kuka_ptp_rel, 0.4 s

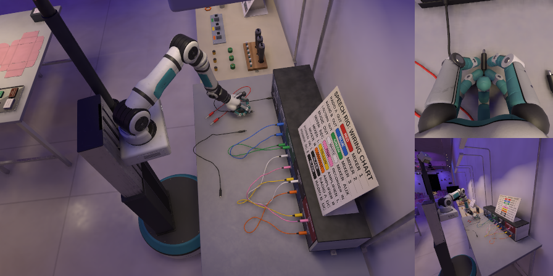R joints -36 69 98 -111 35 -55, 605 227 863, 63 -21 -74, -76 -37 -54, 21, tips 0 -24 147, 23 -8 147, 5 8 143, 12 -17 93, -9 -2 143. Torso joints 876. Base. Camera 300 -763 2225, 3 54 -84, 96 -24 -13

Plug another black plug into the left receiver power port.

GRIP(17.6)
SET_middle({middle_x -4.1, middle_y -4.3, middle_z -4.3})
SET_little({little_x 5.5, little_y 2.2, little_z -4.4})
